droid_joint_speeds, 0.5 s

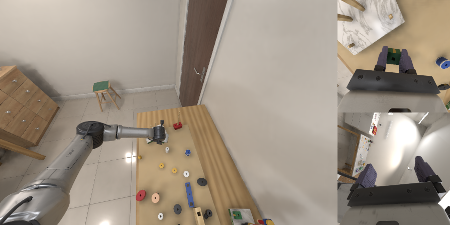R joints 139 6 9 102 143 -54 102, -157 -241 988, -85 49 -20, -41 -35 84, 94. L joints 57 40 -90 91 -134 63 72, 535 227 82, 28 5 -96, 17 -99 0, 30. Torso joints 488. Base. Head 25 51. Camera 229 32 832, 57 27 -78, 43 -90 0

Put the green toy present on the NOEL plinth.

[0.00, 0.00, 0.00, 0.00, 0.00, 0.00, 0.00, 0.00, -0.11, 0.17, 0.12, 0.16, -0.07, 0.22, 0.59, 0.74, 0.000, 0.000, 0.000, 0.000, 0.00, 0.00]
